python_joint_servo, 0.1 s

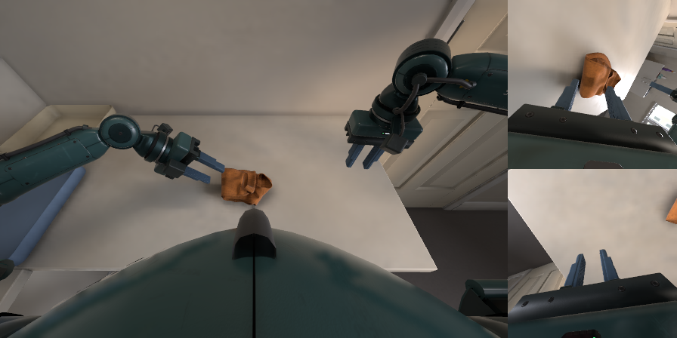R joints 100 60 -98 120 -85 88 -113, 391 -240 914, 0 0 -100, 14 99 0, 28. L joints 51 58 -62 117 97 -56 50, 399 105 860, 5 -71 -71, 5 -71 71, 50. Torso joints 326. Base. Head 0 52. Camera 105 0 1248, 62 0 -78, 0 -100 0
right.servo_j([1.747, 1.047, -1.708, 2.089, -1.491, 1.542, -1.964])
right.gripper.move(0.028)
left.servo_j([0.893, 1.012, -1.082, 2.046, 1.691, -0.983, 0.874])
left.gripper.move(0.050)
torso.move(0.326)
base.move(0.000, 0.000, 0.000)
head.move(0.001, 0.900)

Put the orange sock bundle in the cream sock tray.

left.servo_j([0.892, 1.004, -1.088, 2.046, 1.678, -0.981, 0.884])
head.move(0.003, 0.898)
